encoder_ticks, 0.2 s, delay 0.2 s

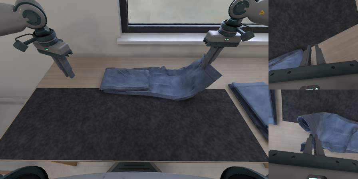R joints 109 57 -104 101 -79 89 -137, 593 -371 175, 0 2 -100, 1 100 2, 7. L joints 106 58 -97 116 100 -92 38, 528 318 171, 0 0 -100, 35 94 0, 16. Torso joints 637. Base. Head 0 52. Camera 131 0 556, 62 0 -79, 0 -100 0
3287,2695,866,3196,1149,3064,492,7,3249,2708,941,3370,3182,1006,2476,16,637,0,0,2048,2049,2635

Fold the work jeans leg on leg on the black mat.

3339,2594,876,3203,1193,3110,595,7,3252,2708,942,3370,3185,1004,2476,16,635,0,0,2048,2049,2635
